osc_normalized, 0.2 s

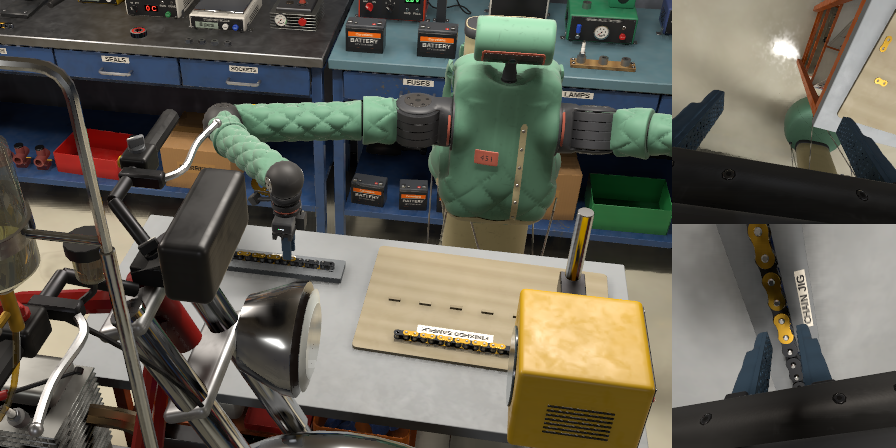R 586 -526 60, 0 0 -100, -100 6 0, 25. L 647 425 279, 0 0 -100, 0 -100 0, 110. Base. Camera 2142 -201 1342, -79 -11 -60, -12 99 -1

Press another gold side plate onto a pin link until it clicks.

[0.024, 0.229, 0.045, -0.004, -0.003, -0.014, 0.54, -0.002, -0.001, 0.002, 0.000, 0.000, 0.000, -1.00, 0.000, 0.000, 0.000]
